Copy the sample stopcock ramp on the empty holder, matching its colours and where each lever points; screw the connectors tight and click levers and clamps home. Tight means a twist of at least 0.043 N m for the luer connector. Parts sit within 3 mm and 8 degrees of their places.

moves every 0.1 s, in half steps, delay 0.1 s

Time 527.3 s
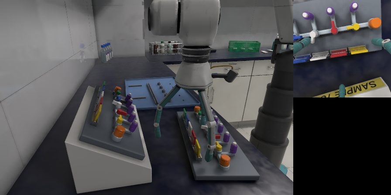C523 R528571349500600500435500424150t500417699i570540700m430540700e530477436

hold
Rt500503501
hold
Rt500504502
Rt500505502
Rt500505501
R501498497t500506501
hold
R501498497t500499500
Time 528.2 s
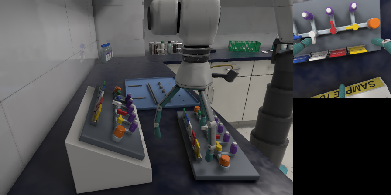C523 R528571348500600500435500424147t500422701i570540700m430540700e530477436

R501498497t500497499
hold
hold
hold
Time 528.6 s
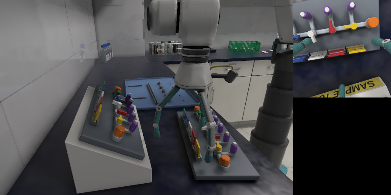C523 R527571348500600500435500424149t500419700i570540700m430540700e530477435

hold
R503486505
R503472510
R504450511500502500500
R506436510500504500500
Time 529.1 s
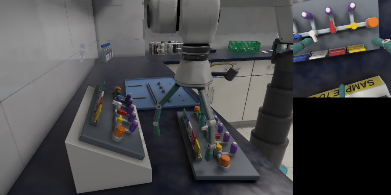C523 R527568349500600500435500424149t500419700i570540700m430540700e530475437

R515440510502508499500
R521452513501514497500t500502500i499499500m501499500
R529466518503518496500t500508500i494496500m506496500
R531476522503522496500t500511500i491494500m509495500e492488518
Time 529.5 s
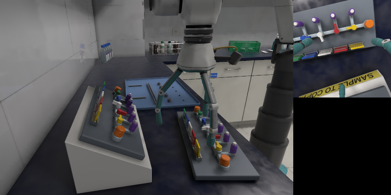C523 R530560351501600500430501428143t500422700i568539700m432539700e528471439

R536482523503524496500t500511500i490495500m509495500e493488516
R539486524503524496500t500511500i490495500m510495500
R539488524504526495500t500511500i490495500m510494500
R537492525504526495500t500511500i490494500m510494500
